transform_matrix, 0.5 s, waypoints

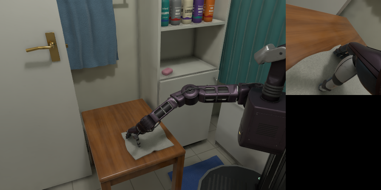R 633 55 514, 2 -1 -100, 92 -39 2, 81, tips 13 -7 104, 18 88 104, 4 89 105, -10 90 102, -23 87 86. Camera 239 829 1299, 34 -80 -49, -92 -38 -2
matrix: 0.389 0.921 0.023 0.633 0.921 -0.389 -0.007 0.055 0.002 0.024 -1.000 0.514; gripper: 0.081; thumb: 0.013 -0.007 0.104; index: 0.018 0.088 0.104; middle: 0.004 0.089 0.105; ring: -0.010 0.090 0.102; little: -0.023 0.087 0.086

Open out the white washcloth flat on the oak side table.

matrix: -0.036 0.999 0.004 0.614 0.999 0.036 -0.009 0.084 -0.009 0.004 -1.000 0.537; gripper: 0.044; thumb: 0.013 0.012 0.105; index: 0.018 0.068 0.105; middle: 0.004 0.068 0.105; ring: -0.010 0.069 0.102; little: -0.023 0.070 0.092
